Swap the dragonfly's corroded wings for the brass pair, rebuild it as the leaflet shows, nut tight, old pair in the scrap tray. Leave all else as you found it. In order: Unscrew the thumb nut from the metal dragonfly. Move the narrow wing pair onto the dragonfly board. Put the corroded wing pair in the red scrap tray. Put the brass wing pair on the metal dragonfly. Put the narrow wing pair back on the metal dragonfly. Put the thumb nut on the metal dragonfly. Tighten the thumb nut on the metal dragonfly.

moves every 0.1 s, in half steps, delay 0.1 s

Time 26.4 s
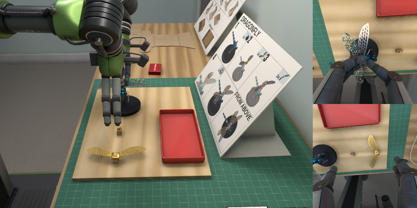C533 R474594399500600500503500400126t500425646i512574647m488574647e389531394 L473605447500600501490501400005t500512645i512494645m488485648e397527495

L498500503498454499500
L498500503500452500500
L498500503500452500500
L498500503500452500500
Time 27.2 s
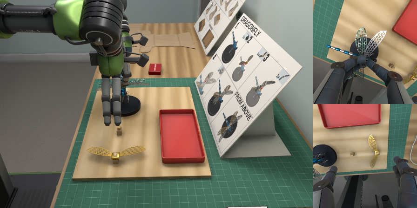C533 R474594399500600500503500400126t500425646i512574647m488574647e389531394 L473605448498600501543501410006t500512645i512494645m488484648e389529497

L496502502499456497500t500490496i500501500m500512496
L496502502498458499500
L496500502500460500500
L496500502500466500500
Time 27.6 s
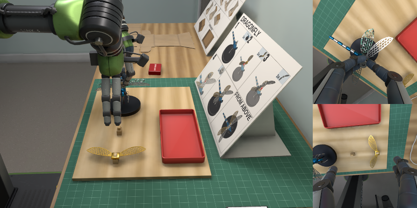C533 R474594399500600500503500400126t500425646i512574647m488574647e389531394 L473605448499600500564501423006t500512645i512494645m488483648e386530497

hold
hold
Lt500492497i500499500m500510497
Lt500493497
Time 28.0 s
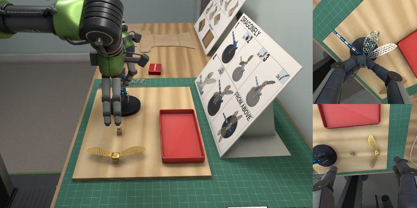C533 R474594399500600500503500400126t500425646i512574647m488574647e389531394 L473605448499600500575501433005t500511645i512494645m488484648e385530498

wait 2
Lt500492497i500501500
hold
L496498502m500511496
L496496502
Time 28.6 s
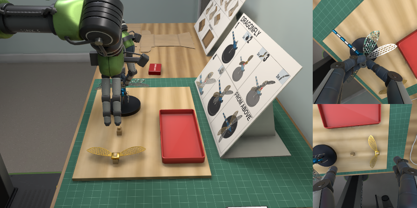C533 R474594399500600500503500400126t500425646i512574647m488574647e389531394 L473605448499600500575501434006t500512645i512494645m488484648e385530498

hold
hold
L496496502t500492497i500499500m500509497
L496494502
hold
L497492501
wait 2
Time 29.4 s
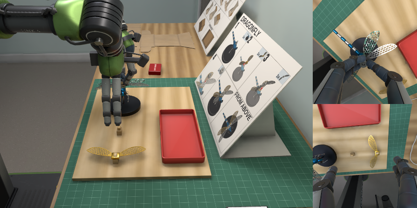C533 R474594399500600500503500400126t500425646i512574647m488574647e389531394 L473605448499600500575501434006t500512646i512494645m488484648e385530498

hold
Lt500496498m500505498
Lt500501500m500501500
Lt500502500i500498500m500498500
Lt500502500i500497500m500497500
Lt500503500i500495500m500496500
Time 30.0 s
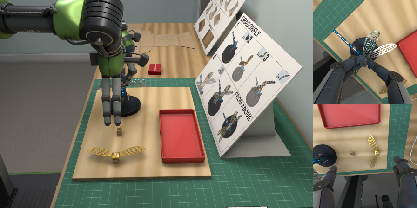C533 R474594399500600500503500400126t500425646i512574647m488574647e389531394 L473604448499600500575501434009t500514646i512493645m488484648e385530498

Lt500507499i500490500m500493499
Lt500514500i500479501m500488499
Lt500512500i500483502m500491499
Li500489501m500495499
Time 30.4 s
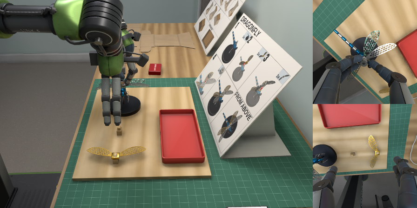C533 R474594399500600500503500400126t500425646i512574647m488574647e389531394 L473604448499600500575501433025t500521645i512483645m488477648e385530498

hold
hold
hold
L494496501
L493492500
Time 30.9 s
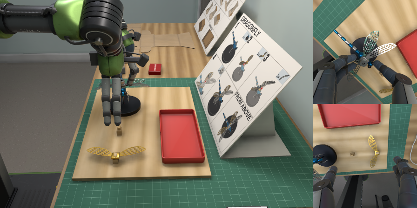C533 R474594399500600500503500400126t500425646i512574647m488574647e389531394 L473604448499600500575501433040t500529646i512472646m488472647e385530498

L490492501500512500500
L493494500500536500500
L494498501500560500500
L500498500498574499500
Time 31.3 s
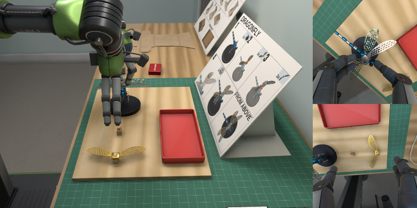C533 R474594399500600500503500400126t500425646i512574647m488574647e389531394 L472603448499600501567501426040t500529646i512472646m488472647e384531498

L500498500497582501500
L500498500497586501500
L499498502497590501500
L499498502497592501500
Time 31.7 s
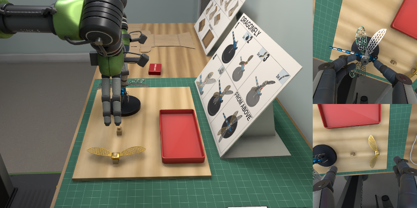C533 R474594399500600500503500400126t500425646i512574647m488574647e389531394 L472603448499600500526501403040t500529646i512472646m488472647e389529497

L499498502497596501500
L497498501500598500500
L497498501500600500500
L497498501500602500500
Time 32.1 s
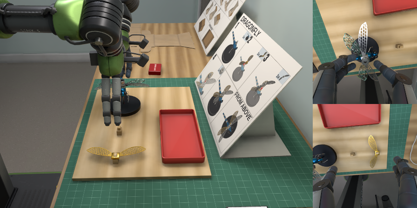C533 R474594399500600500503500400126t500425646i512574647m488574647e389531394 L472603448499600500471500404040t500529646i512472646m488472647e398527495

L498498499499606502500
L498498499499608502500
L498498499499610502500
L499498502499610502500
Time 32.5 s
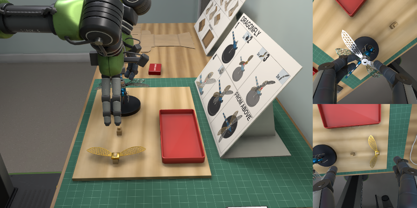C533 R474594399500600500503500400126t500425646i512574647m488574647e389531394 L472603448500600500421500439040t500529646i512472646m488472647e409521490

L499496502499612502500
L497496501499612502500
L496496500500614500500
L496498500500614500500
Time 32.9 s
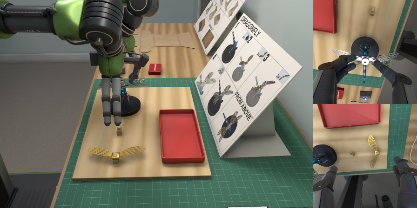C533 R474594399500600500503500400126t500425646i512574647m488574647e389531394 L473603448499600500400499500040t500529646i512472646m488472647e418514483

L497498501500614500500
L497498501500614500500
L498496499500616500500
L497498501500616500500
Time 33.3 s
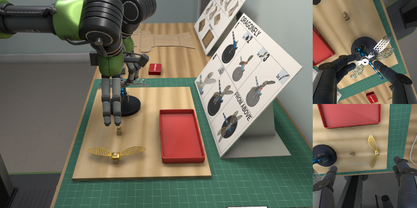C533 R474594399500600500503500400126t500425646i512574647m488574647e389531394 L473603448499600500421500562040t500529646i512472646m488472647e419511477

L497498501500614500500
L496500502500612500500
L496498502500612500500
L496498502500612500500
